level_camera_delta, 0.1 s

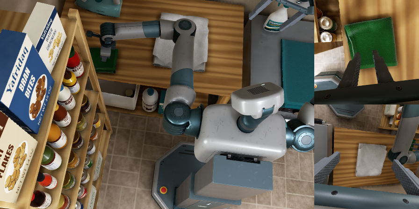R 461 948 714, -31 95 4, -94 -31 12, 128. L -203 1441 832, -18 98 9, 4 -8 100, 30. Camera 2403, 5 93 36, 100 -5 0

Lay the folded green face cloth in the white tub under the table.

R500500499 L500500501501500500500
